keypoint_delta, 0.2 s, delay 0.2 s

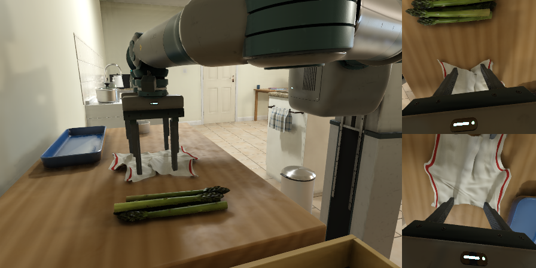R -161 211 693, 0 100 1, -97 0 -23, 92. L -107 209 527, 0 100 0, -96 0 -27, 71. Base. Camera 235, 0 24 97, 100 2 0

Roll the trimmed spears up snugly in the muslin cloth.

R500505501500500497500500498 L499505501505499501496499499
